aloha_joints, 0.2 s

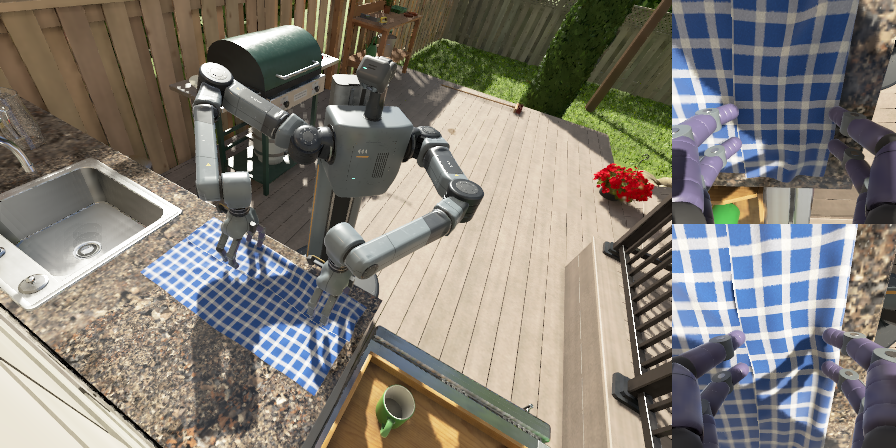R joints 60 133 -70 132 -77 74 47, 301 -470 35, 1 -1 -100, -71 71 -1, 89, tips 22 -54 176, 22 55 176, -22 57 176, -22 -55 176. L joints 93 -3 -91 66 -88 89 -156, 538 -230 35, 1 -1 -100, -71 71 -1, 104, tips 22 61 176, 22 -62 176, -22 -63 176, -22 66 176. Torso joints 588. Camera 1010 -460 864, -66 28 -69, 26 96 14
[1.615, -0.059, -1.596, 1.153, -1.528, 1.553, -2.717, 0.69, 0.022, 0.061, 0.176, 0.022, -0.062, 0.176, -0.022, -0.063, 0.176, -0.022, 0.066, 0.176, 1.039, 2.314, -1.216, 2.306, -1.349, 1.292, 0.814, 0.59, 0.022, -0.054, 0.176, 0.022, 0.055, 0.176, -0.022, 0.057, 0.176, -0.022, -0.055, 0.176, 0.588]

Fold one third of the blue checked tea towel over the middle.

[1.627, -0.062, -1.586, 1.145, -1.519, 1.567, -2.722, 0.69, 0.022, 0.062, 0.176, 0.022, -0.061, 0.176, -0.022, -0.062, 0.176, -0.022, 0.061, 0.176, 1.048, 2.315, -1.193, 2.299, -1.330, 1.321, 0.809, 0.57, 0.022, -0.057, 0.176, 0.022, 0.057, 0.176, -0.022, 0.058, 0.176, -0.022, -0.057, 0.176, 0.588]
